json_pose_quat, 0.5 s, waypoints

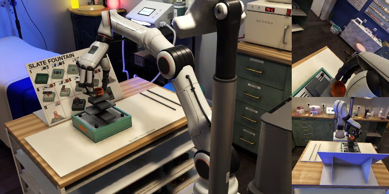R 620 69 190, 0 0 -100, -17 99 0, 49, tips 21 32 177, 34 101 178, 9 102 178, -14 57 94, -30 56 84. Base. Camera -448 727 740, 68 -59 -43, -67 -74 -5
{"arm": {"position": [0.620, 0.069, 0.190], "rotation": [0.002, -0.086, 0.996, 0.001], "gripper": 0.049, "thumb": [0.021, 0.032, 0.177], "index": [0.034, 0.101, 0.178], "middle": [0.009, 0.102, 0.178], "ring": [-0.014, 0.057, 0.094], "little": [-0.030, 0.056, 0.084]}, "base": [0.000, 0.000, 0.000]}

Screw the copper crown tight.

{"arm": {"position": [0.620, 0.070, 0.190], "rotation": [-0.001, -0.085, 0.996, 0.000], "gripper": 0.025, "thumb": [0.021, 0.037, 0.177], "index": [0.034, 0.093, 0.178], "middle": [0.009, 0.095, 0.178], "little": [-0.030, 0.055, 0.084]}, "base": [0.000, 0.000, -0.001]}
